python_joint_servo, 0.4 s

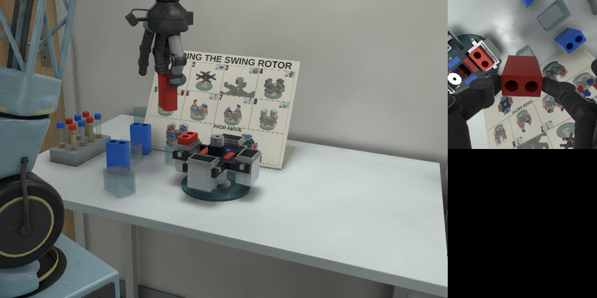R joints 4 12 32 100 -7 70 -41, 595 234 246, 0 0 -100, 33 94 1, 46, tips 0 -37 175, 30 95 176, 0 33 178, -30 94 176. Torso joints 322. Base. Camera -213 -663 514, 70 61 -36, 67 -74 3
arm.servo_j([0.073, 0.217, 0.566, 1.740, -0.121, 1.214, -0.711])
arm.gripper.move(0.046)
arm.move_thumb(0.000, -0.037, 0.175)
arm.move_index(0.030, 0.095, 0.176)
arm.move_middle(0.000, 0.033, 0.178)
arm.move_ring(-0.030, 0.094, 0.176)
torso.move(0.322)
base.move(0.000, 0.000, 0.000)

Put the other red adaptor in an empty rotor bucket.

arm.servo_j([0.135, 0.178, 0.487, 1.777, -0.089, 1.212, -0.582])
arm.gripper.move(0.031)
arm.move_thumb(0.000, -0.029, 0.174)
arm.move_middle(0.000, 0.022, 0.175)
arm.move_ring(-0.030, 0.095, 0.176)
